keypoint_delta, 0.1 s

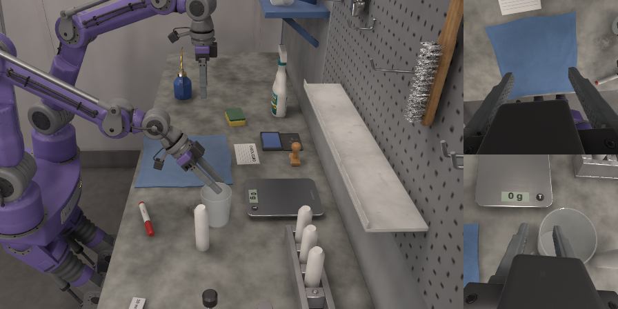R -32 695 889, 66 74 -11, -9 -7 -99, 36. L -79 513 1125, 0 100 0, 3 0 -100, 80. Camera 789, 0 56 83, 100 -1 0

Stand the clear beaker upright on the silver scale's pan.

R499500500497498464504503535
